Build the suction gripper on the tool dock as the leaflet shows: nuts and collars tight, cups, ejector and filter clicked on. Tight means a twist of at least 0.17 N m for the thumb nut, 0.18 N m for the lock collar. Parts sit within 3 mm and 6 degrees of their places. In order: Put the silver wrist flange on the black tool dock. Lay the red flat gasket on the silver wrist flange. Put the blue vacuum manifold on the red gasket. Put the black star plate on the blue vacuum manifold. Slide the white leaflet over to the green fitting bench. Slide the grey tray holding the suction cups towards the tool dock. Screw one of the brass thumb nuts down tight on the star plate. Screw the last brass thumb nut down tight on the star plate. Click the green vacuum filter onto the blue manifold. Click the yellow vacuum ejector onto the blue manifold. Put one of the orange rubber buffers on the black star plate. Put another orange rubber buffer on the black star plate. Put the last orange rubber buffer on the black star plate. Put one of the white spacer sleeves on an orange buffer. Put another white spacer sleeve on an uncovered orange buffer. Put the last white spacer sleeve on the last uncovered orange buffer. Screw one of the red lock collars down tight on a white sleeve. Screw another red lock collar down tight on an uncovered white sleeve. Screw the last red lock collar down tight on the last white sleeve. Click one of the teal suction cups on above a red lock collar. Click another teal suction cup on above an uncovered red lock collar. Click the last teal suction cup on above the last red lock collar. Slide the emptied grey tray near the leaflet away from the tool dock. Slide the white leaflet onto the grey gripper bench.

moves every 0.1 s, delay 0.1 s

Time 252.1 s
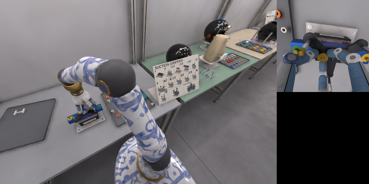C547 R422640343500600501401500485021t500481646i517509646m485509647e486546303 E470547

R500499500500455500500
R501500500500447500500m498501500
R500500500500445500500m498501500
R500500500500445500500i500501500
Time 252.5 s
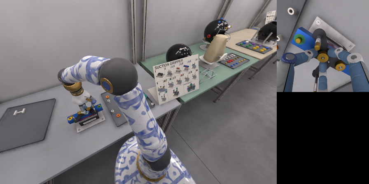C547 R422640343499600501425500434026t500478646i519510646m483510647e487547305 E470547

R500500500500450500500t500503500i498500500m503498500
R501500500500468500500t500505500i496498500m504498500
R500500500500488500500m504498500
R500500500500499500500t500505500i496498500m505497500
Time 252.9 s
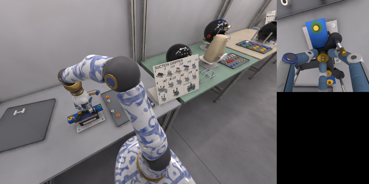C547 R421640343499600500484500401023t500481646i517510646m483510647e489547308 E470547

R500500500500507500500t500505500i496498500m499500500
R500500500500526500500t500501500i498499500m499501500
R500500500500544500500t500504498i494497498m506496497
R500499499500553500500t500507497i490494495m512493495
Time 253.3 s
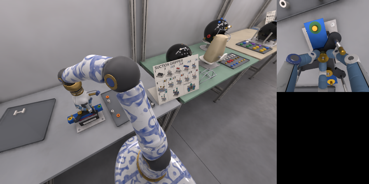C547 R421640344499600501469500405017t500485647i514508647m485509647e488547307 E470547

R500499500500555500500t500511495i487492492m516491492
R500499500500555500500i488493493
R500499500500550500500m513491492
R500499499500531500500
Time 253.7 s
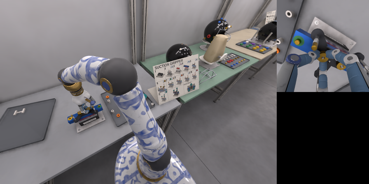C547 R422640343500600501409500458013t500486646i513507646m487508646e486547304 E470547

R500499499500512500500
Rm513492493
hold
Rt500508496i491495495m510494495
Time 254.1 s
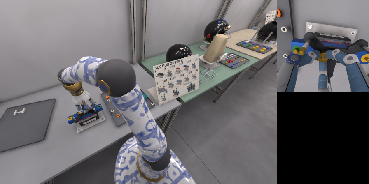C547 R422640343500600501401500485013t500485646i512507646m487507646e486546303 E470547

R500499499500501500500t500503499i497498499m503498499
R500499499500502500500t500499500i501500500m499500500
R501499499500499500500t500499500i501501500m499501500
R501500500500492500500t500498499i502501499m499501499
R500500500500474500500t500498499m499501499
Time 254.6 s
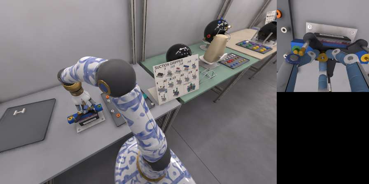C547 R422640343500600501401500485017t500484647i514508646m485509647e486546303 E470547

R500500500500455500500t500494500i505503500m496502499
R500500500500448500500m496503500
R501500500500446500500m496502500
R500500500500445500500m498501500
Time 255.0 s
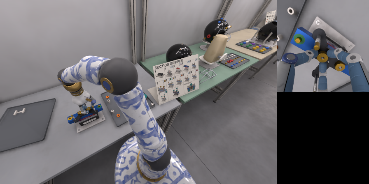C547 R421640343499600501425500434025t500479647i517510646m482510646e487547305 E470547

R500500500500448500500t500503500i498499501m502499500
R500499500500468500500t500505500i497498500m504498500
R500499500500488500500t500505500i496498500
R500500500500499500500t500505500i495497500m504498500
